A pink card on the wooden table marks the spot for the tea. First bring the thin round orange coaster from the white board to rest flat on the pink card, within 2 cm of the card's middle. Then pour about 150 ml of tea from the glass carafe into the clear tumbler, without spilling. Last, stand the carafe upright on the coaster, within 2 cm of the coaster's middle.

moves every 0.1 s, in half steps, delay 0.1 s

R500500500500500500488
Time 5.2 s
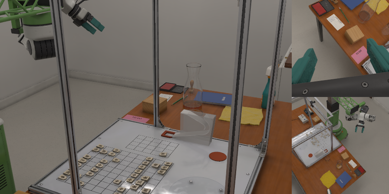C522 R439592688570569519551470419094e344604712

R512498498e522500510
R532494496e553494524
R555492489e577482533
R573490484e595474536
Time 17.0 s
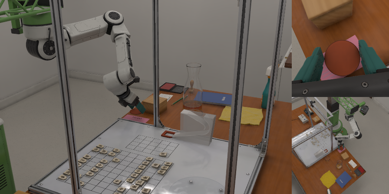C522 R486683650545579542568500427066e456584689

R492526502
R496512499
R498504499
hold
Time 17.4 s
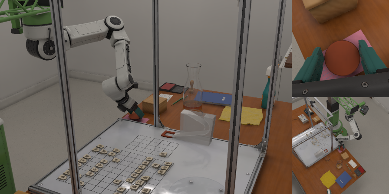C522 R484689651545579542568500427066e456589689

hold
R500502500
R500506500
R500510500
R500510500e505506494
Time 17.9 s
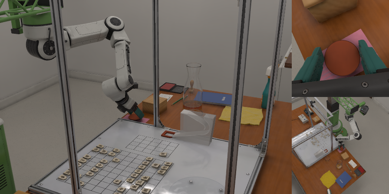C522 R484690651545579542568500427066e456590689

R500508500e505504494
R500506500e505502494
R500504500e500504500
R500504500e500506500
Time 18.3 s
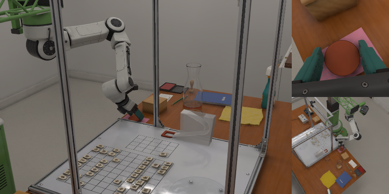C522 R484692651545579542568500427066e457591689

R500504500
R500504500
R499506498
R500500500
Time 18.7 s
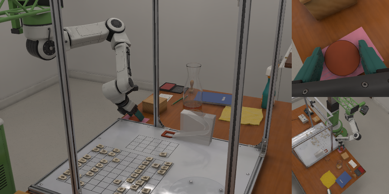C522 R484693651545579542568500427066e457592689

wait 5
R499500498500500500518
hold
hold
hold
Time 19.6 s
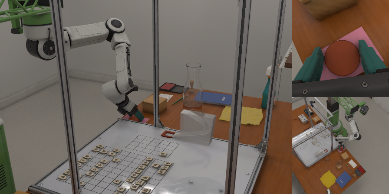C522 R484693651545579542568500427073e457592689

hold
hold
R500498500
R501484502
R502464501
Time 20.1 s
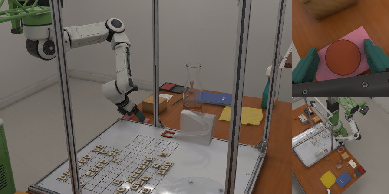C522 R484692651545579542568500427084e457591689

R509440503501504498500
R519422507503512495500
R538412516505520490500
R559412524506526486500e452424529
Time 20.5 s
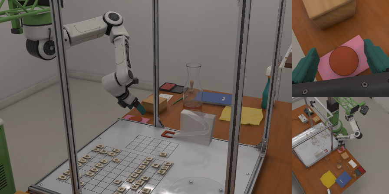C522 R486681651548577541565499424084e454582690

R574416530507532483500e437442542
R581422534507534483500e428462551
R583426533507534481500e425480554
R583426533507536481500e425492550
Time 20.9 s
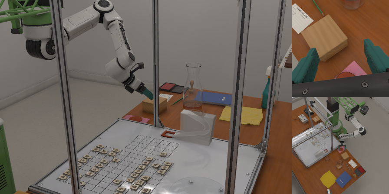C522 R503662658566568531545497411084e438568701

R585426533509536481500e430494544
R585426533507534481500e441490533
R583432531507532481500e453496525
R578440529506528484500e467494516
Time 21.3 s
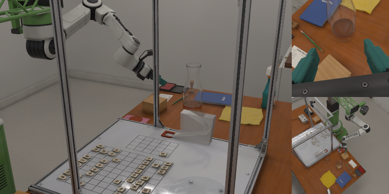C522 R520647665580557516521498402084e426566708

R569460521505522488500e489498505
R561478515502516491500e507500496
R548494508501510496500e517506493
R533502505e515508495
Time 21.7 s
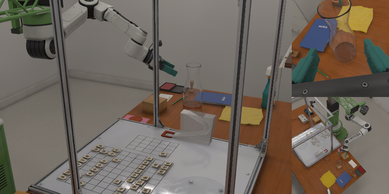C522 R534639669586551506506500400084e427566707

R517504501e513506496
R506504500e506504498
Re502502499
hold
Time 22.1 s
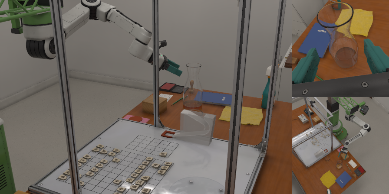C522 R537640670586550505506500400084e428567707

hold
R517506501
R536516502
R557524502
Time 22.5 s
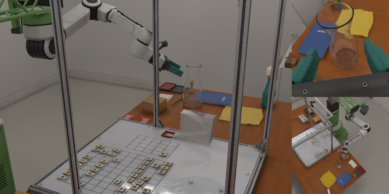C522 R541642670586550505506500400084e431568706

R566528503
R566528503
R557526503
R545520503
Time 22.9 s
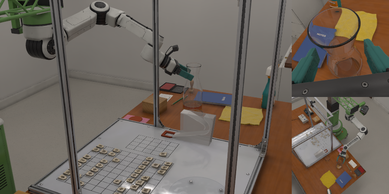C522 R553647670586550505506500400084e439572702

R534514502
R521508502
R513506500
hold
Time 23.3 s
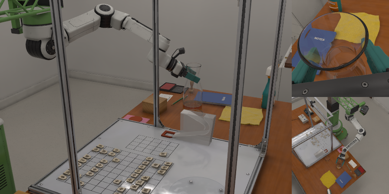C522 R560650671586550505506500400084e445576698

hold
R500498500
hold
hold
R499500498500500500460
R500500500500500500460
R500500500500500500460
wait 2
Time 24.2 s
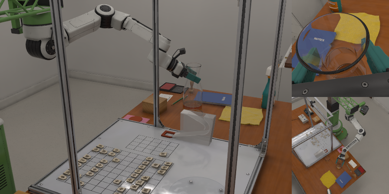C522 R560650671586550505506500400081e445576698

R499498498500500500460
R499498498500500500460
R499498498500500500490
R499492498499500498490
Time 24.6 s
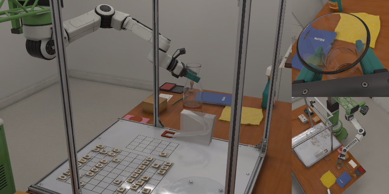C522 R560650671586550505506500400061e445576698

R499482498499500498490
R501468496502502499500
R504452493504504499500
R508450485508510498500
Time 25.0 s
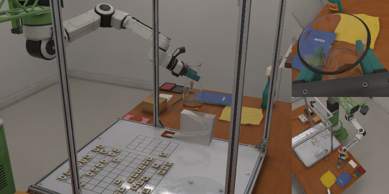C522 R560648670586550505505500400061e445574697

R510458478513518494500
R512472471517524493500
R512484465519528492500
R514492462523530493500
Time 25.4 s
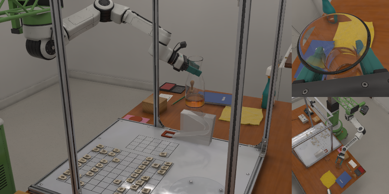C522 R563640665588547497491510401061e446567694

R513498460523530493500
R514502462523530493500
R514504462523532493500
R512504465523530493500
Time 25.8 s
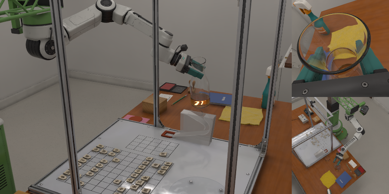C522 R566640657589543484471527408061e449569691

R511502467523530493500
R510502465523530493500
R511502467523530493500
R510504465523530493500
